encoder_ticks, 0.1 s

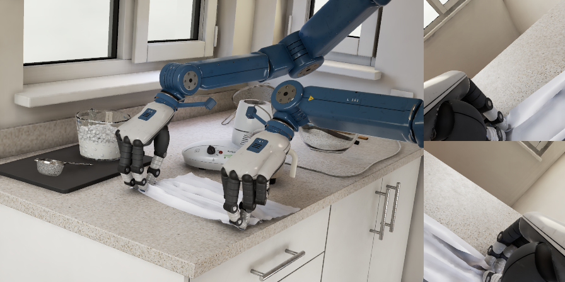R joints -34 43 29 102 54 -49 -7, 452 -698 20, -1 0 -100, 99 -12 -1, 5, tips 22 55 174, 33 80 177, 9 83 177, -14 59 80, -31 59 73. L joints 47 -18 -97 75 13 -86 91, 489 -394 22, -2 0 -100, -99 14 2, 0, tips 21 -57 178, 35 -71 178, 9 -74 179, -14 -61 79, -31 -59 72. Torso joints 621. Camera 1674 309 532, -81 -54 -24, -57 82 8
1664,2534,2381,3210,2662,1490,1970,5,22,55,174,33,80,177,9,83,177,-14,59,80,-31,59,73,2588,1848,946,2896,2194,1073,3078,0,21,-57,178,35,-71,178,9,-74,179,-14,-61,79,-31,-59,72,621

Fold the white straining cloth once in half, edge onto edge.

1662,2534,2382,3210,2662,1488,1971,4,22,56,174,33,80,177,9,82,177,-15,61,80,-30,59,72,2587,1848,945,2895,2194,1074,3078,0,22,-71,174,32,-66,177,8,-67,176,-14,-61,80,-31,-59,72,620
